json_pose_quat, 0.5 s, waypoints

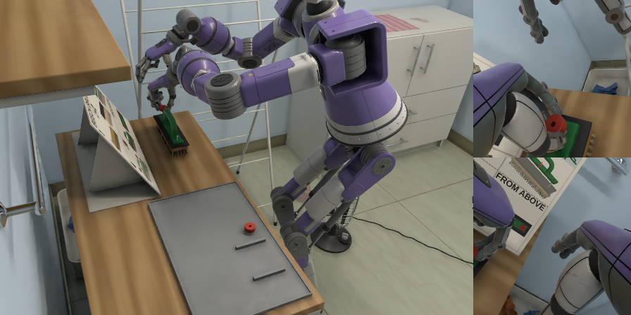R 556 -234 137, 10 2 -99, 96 27 10, 96, tips 15 -12 123, 23 106 124, 6 106 125, -10 40 66. L 535 -121 86, 1 -1 -100, -88 47 -1, 19, tips 15 -30 124, 24 -64 125, 6 -64 125, -10 -42 56. Base. Camera 484 1176 791, -13 -81 -58, -99 13 4
{"right": {"position": [0.556, -0.234, 0.137], "rotation": [0.032, 0.604, 0.796, 0.040], "gripper": 0.096, "thumb": [0.015, -0.012, 0.123], "index": [0.023, 0.106, 0.124], "middle": [0.006, 0.106, 0.125], "ring": [-0.010, 0.040, 0.066]}, "left": {"position": [0.535, -0.121, 0.086], "rotation": [0.003, -0.514, 0.858, -0.006], "gripper": 0.019, "thumb": [0.015, -0.030, 0.124], "index": [0.024, -0.064, 0.125], "middle": [0.006, -0.064, 0.125], "ring": [-0.010, -0.042, 0.056]}, "base": [0.000, 0.000, 0.000]}

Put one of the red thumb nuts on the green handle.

{"right": {"ring": [-0.010, 0.040, 0.067]}, "left": {"position": [0.535, -0.122, 0.079], "gripper": 0.005, "thumb": [0.016, -0.043, 0.120], "index": [0.023, -0.057, 0.123], "middle": [0.006, -0.057, 0.123], "ring": [-0.010, -0.043, 0.056]}}
